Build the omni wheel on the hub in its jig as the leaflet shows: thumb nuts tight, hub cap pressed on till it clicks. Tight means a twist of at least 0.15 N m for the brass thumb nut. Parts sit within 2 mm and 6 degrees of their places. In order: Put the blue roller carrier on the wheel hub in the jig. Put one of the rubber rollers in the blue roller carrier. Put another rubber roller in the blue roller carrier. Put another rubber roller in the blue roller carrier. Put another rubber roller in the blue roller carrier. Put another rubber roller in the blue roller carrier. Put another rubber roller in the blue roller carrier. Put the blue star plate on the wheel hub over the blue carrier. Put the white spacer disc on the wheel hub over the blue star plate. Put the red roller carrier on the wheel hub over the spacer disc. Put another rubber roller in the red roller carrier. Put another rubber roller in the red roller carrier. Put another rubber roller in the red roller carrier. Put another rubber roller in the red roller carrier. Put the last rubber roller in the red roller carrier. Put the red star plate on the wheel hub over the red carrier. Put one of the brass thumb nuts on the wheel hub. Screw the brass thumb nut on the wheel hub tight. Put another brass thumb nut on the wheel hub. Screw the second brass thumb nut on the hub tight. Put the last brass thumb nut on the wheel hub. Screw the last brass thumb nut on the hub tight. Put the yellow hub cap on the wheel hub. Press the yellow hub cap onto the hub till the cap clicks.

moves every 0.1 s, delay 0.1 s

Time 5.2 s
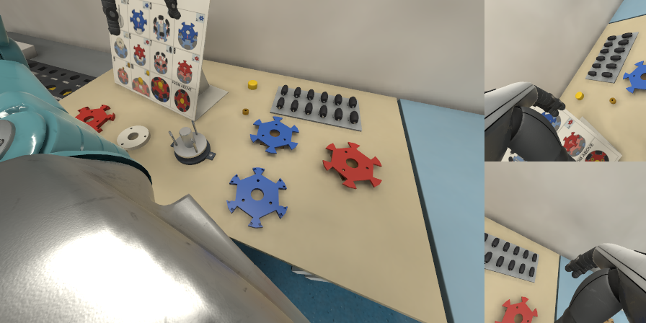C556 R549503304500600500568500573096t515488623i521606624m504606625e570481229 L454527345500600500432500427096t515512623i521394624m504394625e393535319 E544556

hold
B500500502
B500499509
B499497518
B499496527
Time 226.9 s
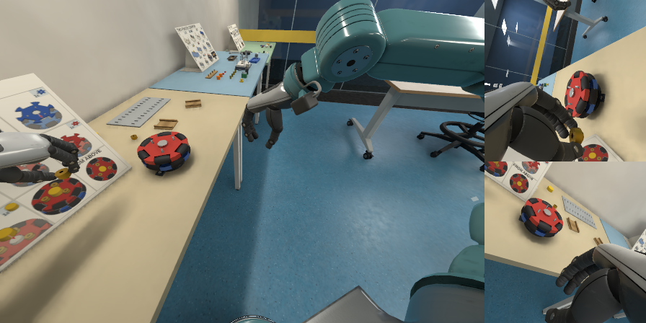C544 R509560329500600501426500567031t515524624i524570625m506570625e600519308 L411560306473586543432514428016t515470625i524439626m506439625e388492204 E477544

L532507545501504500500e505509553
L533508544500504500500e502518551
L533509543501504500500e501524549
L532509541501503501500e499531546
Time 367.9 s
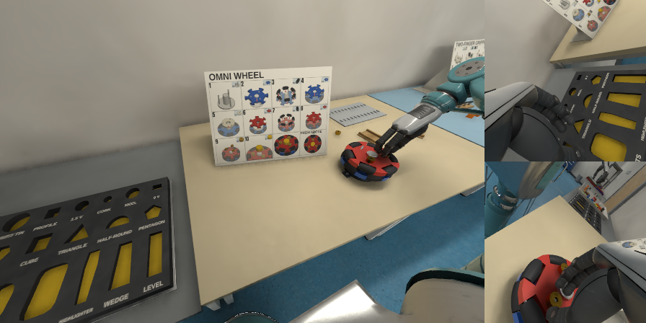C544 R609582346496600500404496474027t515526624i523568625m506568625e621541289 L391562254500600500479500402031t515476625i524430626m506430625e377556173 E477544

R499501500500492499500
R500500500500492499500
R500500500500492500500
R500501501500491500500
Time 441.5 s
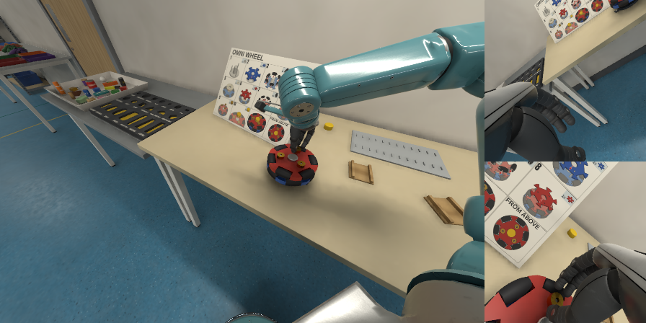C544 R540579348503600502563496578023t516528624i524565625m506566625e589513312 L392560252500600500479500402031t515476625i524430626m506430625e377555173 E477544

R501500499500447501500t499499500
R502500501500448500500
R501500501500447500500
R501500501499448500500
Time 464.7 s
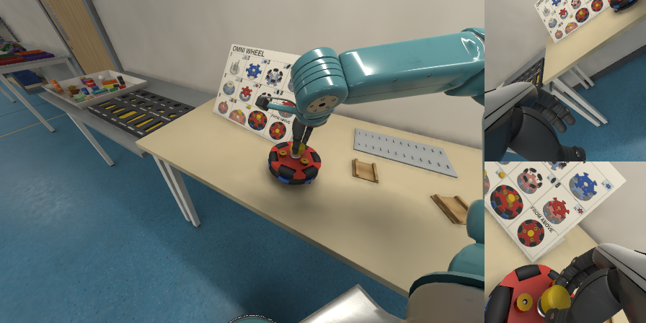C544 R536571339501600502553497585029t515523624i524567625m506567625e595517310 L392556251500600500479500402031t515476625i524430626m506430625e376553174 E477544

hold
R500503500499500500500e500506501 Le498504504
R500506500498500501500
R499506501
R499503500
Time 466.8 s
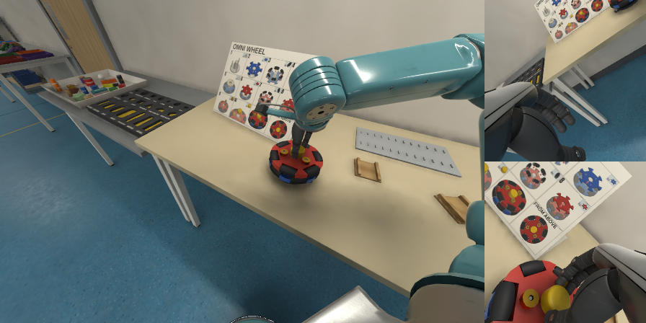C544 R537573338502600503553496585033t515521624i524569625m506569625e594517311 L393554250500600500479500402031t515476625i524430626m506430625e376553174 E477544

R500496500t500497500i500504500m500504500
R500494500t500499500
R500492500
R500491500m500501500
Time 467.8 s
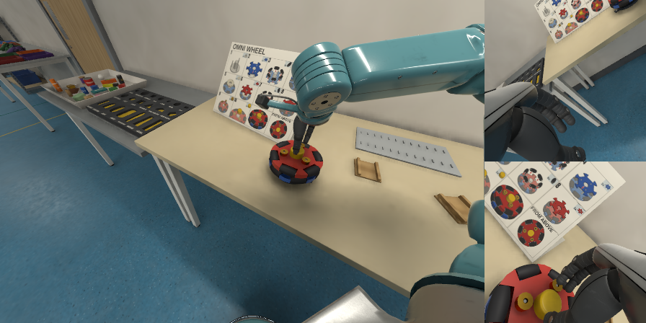C544 R537569338502600503553497585039t515519624i524574625m506574626e595516310 L393554250500600500479500402031t515476625i524430626m506430625e376553174 E477544

Rt500512500i500488500m500487500
Rt500503499i500498499m500498499
Rt501507498i500496499m500497498
Rt500503500i500497500m500498500
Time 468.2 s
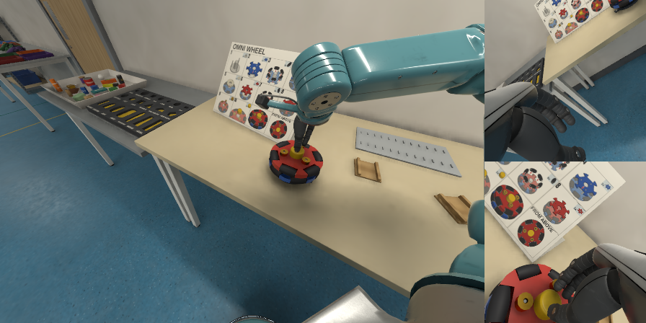C544 R537569338502600503553497585017t515530624i524563625m506562625e595516310 L393554250500600500479500402031t515476625i524430626m506430625e376553174 E477544

Rt500502501i500497501
Rt500499501i500500501m500501501
Rt500504499i499497499m500498499
Rt500501500i500499500m500499500
R500501501
R500504501
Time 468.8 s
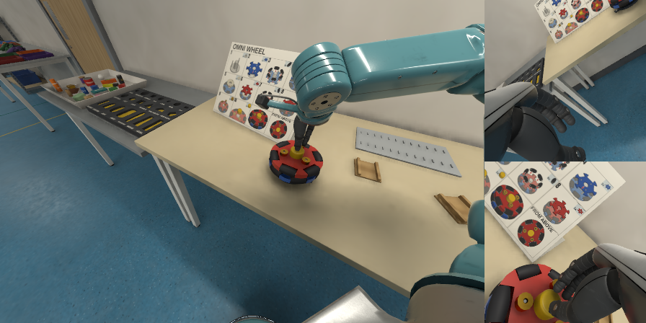C544 R537569338502600503553497585011t515534624i523560625m506561625e595516310 L393554250500600500479500402031t515476625i524430626m506430625e376553174 E477544

R500506500
R500506500
R500505500
R500506500
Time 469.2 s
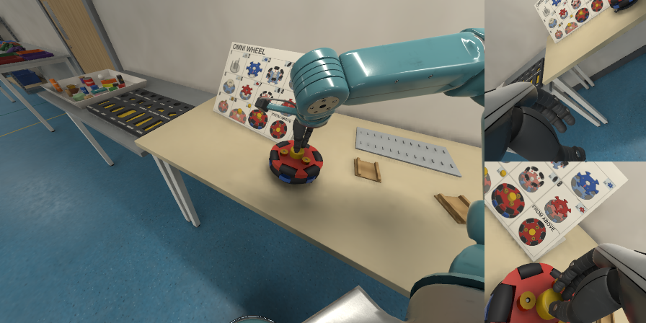C544 R536571338502600503553497585012t515533624i524560626m506560625e595517311 L393554250500600500479500402031t515476625i524430626m506430625e376553174 E477544

R500507500
R500508500500500499500m501500500
R501509501
R501510501i500500499
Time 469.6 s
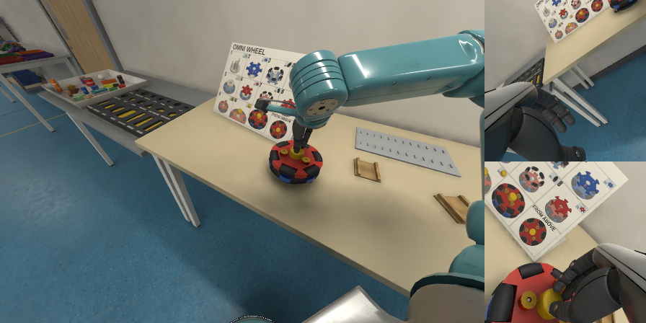C544 R536571338502600503553496585011t514534624i524560626m506560625e594517311 L393555250500600500479500402031t515476625i524430626m506430625e376553174 E477544

Rm500501500
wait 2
Rt502499501
Ri500500501
Rt502494501i500504501m500505501
R502506501499501500500t503487500i500509500m500510500
R502503501t503480500i501514500m500515500
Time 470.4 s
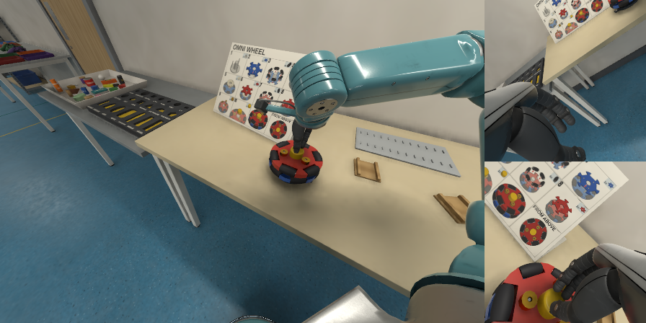C544 R536571338502600503553496585011t514534624i524561626m507561625e594517311 L393555250500600500479500402031t515476625i524430626m506430625e376553174 E477544

R501499501499500500500t503479501i500510500m500515501
R500495500t500492500
R500494500t498501500m500501500
Rt498505500m500497500
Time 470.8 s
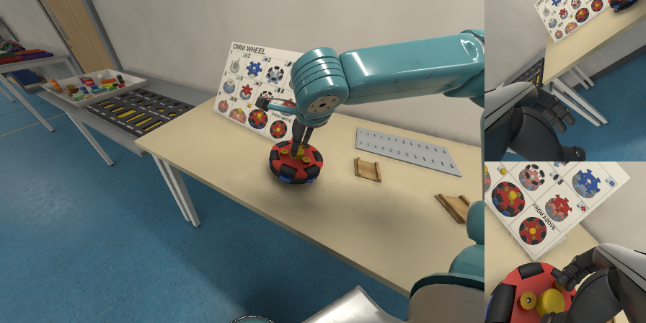C544 R536571338501600502553498585045t517515624i524573626m507577626e595517311 L393554250500600500479500402031t515476625i524430626m506430625e376553174 E477544

hold
hold
R500501500
R500502500
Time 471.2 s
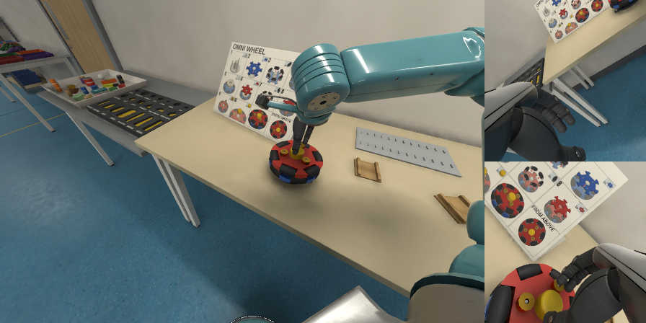C544 R537570338501600502553498585039t515520624i524574626m507574625e595517310 L393554250500600500479500402031t515476625i524430626m506430625e376553174 E477544

R500504500e500499500
R500504500e500499500
R500505500e500499500
R500506500
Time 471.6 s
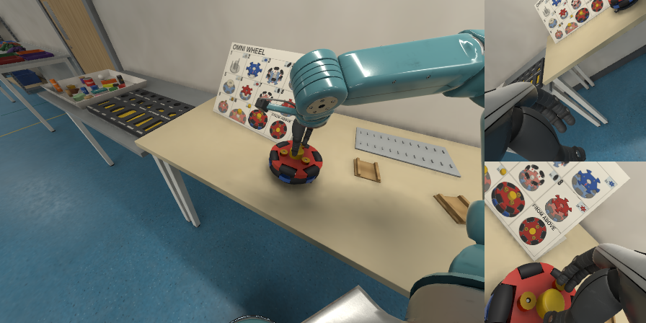C544 R536572338502600502553498585039t515520624i524574626m507574625e595517311 L392555250500600500479500402031t515476625i524430626m506430625e376553174 E477544

R500505500
R500503500
hold
hold
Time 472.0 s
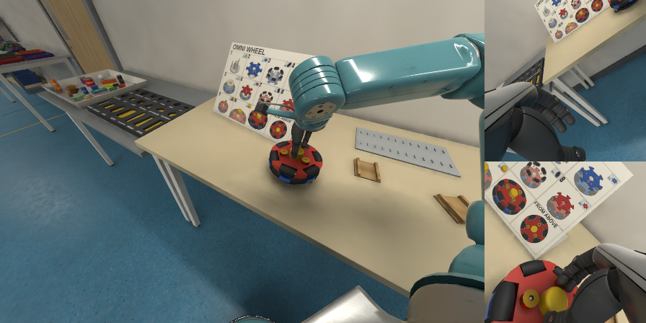C544 R536574338502600502553498585039t515520624i524574626m507574625e594517311 L393555250500600500479500402031t515476625i524430626m506430625e376553174 E477544

Rt500502500i500497500m500497500
R500501500t500505500i500495500m500495500
Ri500494500m500495500
Rt500501500i500494500m500495500
Ri500496500m500498500
Rt500505499i500499499m500498499
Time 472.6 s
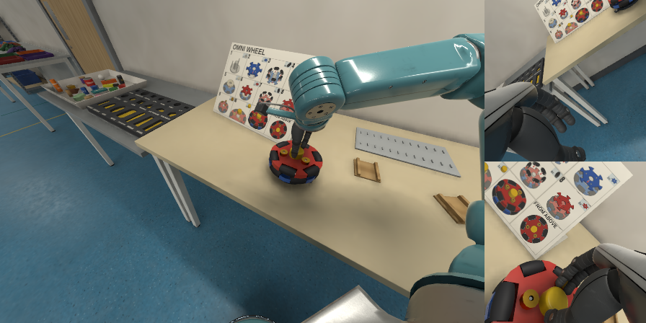C544 R536574338502600502553498585031t515522625i524568626m507568626e594517311 L393555250500600500479500402031t515476625i524430626m506430625e376553174 E477544

Rt500511498i499497499m500497499
Rt501514497i499495498m500495498
hold
Rt501513497i499494499m499493498
hold
R500501501
Rm500494498
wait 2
R501500500
hold
R500499500
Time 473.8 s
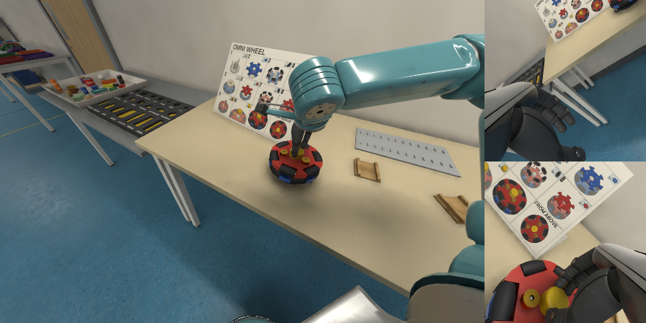C544 R536574338502600502553498585028t515524624i523567625m506567625e595517311 L393555250500600500479500402031t515476625i524430626m506430625e376553174 E477544

R500498500
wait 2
Rt500507499i500497499m500497499
R500498500t500501500i500499500m500499500
R500497500t500499500i500501500m500501500
R500496500t500499500i500502500m500502500
R500495500t500498500i500503500m500503500
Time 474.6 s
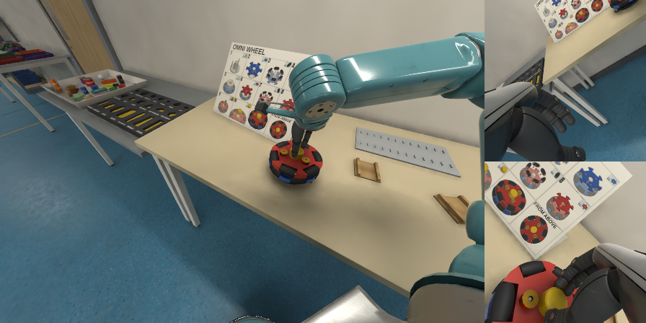C544 R536573338502600502553498585030t515523625i524568625m506568625e594517311 L393555250500600500479500402031t515476625i524430626m506430625e376553174 E477544

R500492500t500497500i500505500m500505500
R500488500t500491500i500510500m500510500
R501485499499499500500t500487500i500514500m500514500
R504477499496492502500t500483500i500517500m500517500
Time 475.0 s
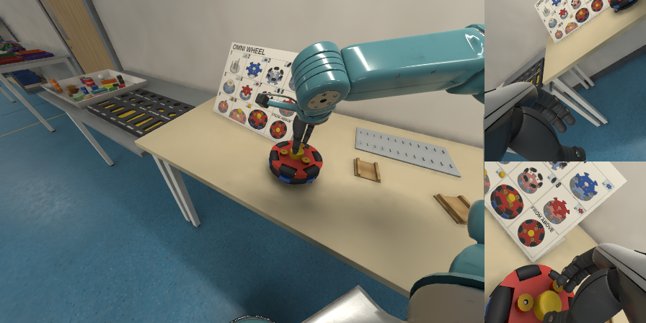C544 R536569338501600502553498585043t515517625i524575626m506575625e595516310 L393555250500600500479500402031t515476625i524430626m506430625e376553174 E477544

R508470500493484504500t500488500m500513500
R510466500490478505500i500507500
R510467500488476505500
R509469500489479503500
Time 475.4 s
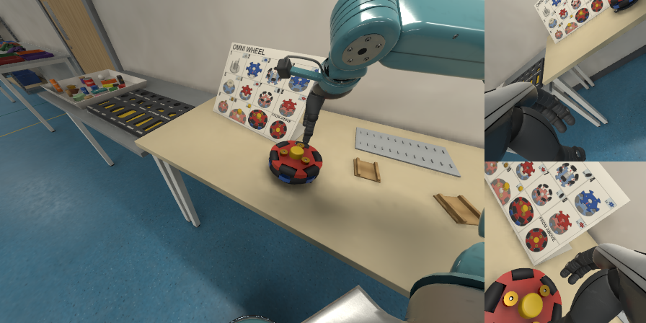C544 R539556338497599490531510594072t515503625i524590626m506591626e603517305 L392555250500600500479500402031t515476625i524430626m506430625e376553174 E477544

R508474500492484502500
R504485500496491501500
hold
R500499500500499500500
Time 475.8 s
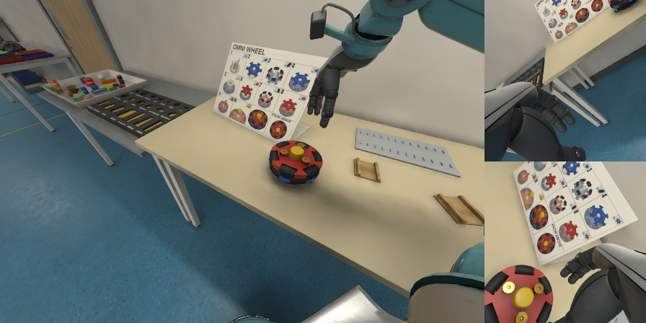C544 R542548337497598480512520597073t515503625i524590626m506591625e607518301 L393555250500600500479500402031t515476625i524430626m506430625e376553174 E477544

hold
hold
hold
hold
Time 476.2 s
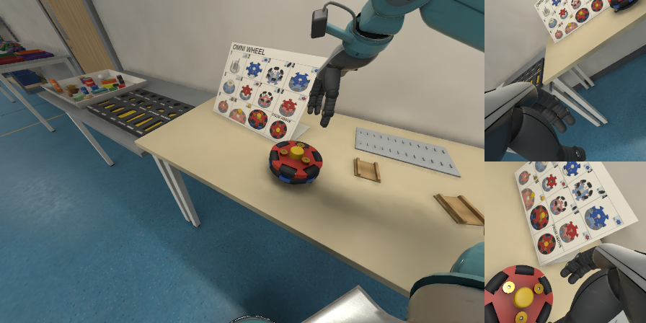C544 R542547337497598480512520597073t515503625i524590626m506591625e607518301 L393555250500600500479500402031t515476625i524430626m506430625e376553174 E477544

hold
hold
hold
hold
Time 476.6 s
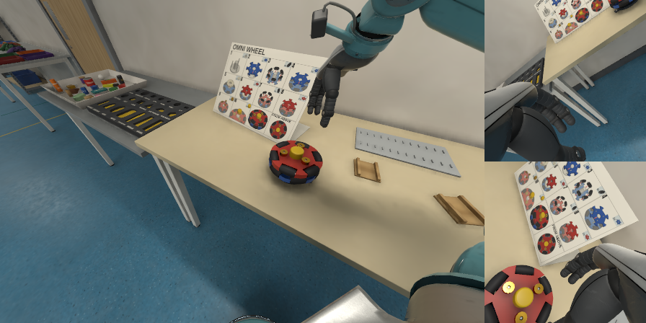C544 R542547337497598480512520597073t515503625i524590626m506591625e607518301 L393555250500600500479500402031t515476625i524430626m506430625e376553174 E477544

hold
hold
hold
hold
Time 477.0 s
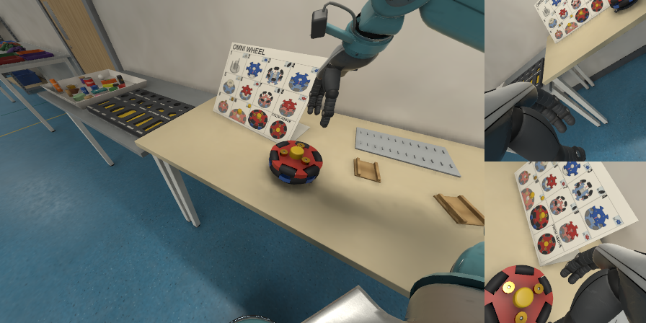C544 R542547337497598480512520597073t515503625i524590626m506591625e607518301 L393555250500600500479500402031t515476625i524430626m506430625e376553174 E477544

done
